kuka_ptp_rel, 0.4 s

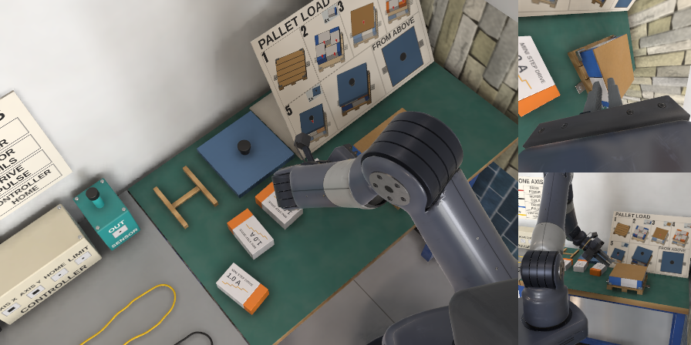R joints -43 48 93 -58 70 50, 473 141 87, 41 -70 -58, 28 -50 82, 14. Torso joints 530. Camera -82 361 1108, 49 -1 -87, -14 -99 -7

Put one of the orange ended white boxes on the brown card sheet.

PTP_REL {A1 3.62, A2 -3.39, A3 -3.52, A4 14.60, A5 -7.34, A6 -12.43}
GRIP(67.7)
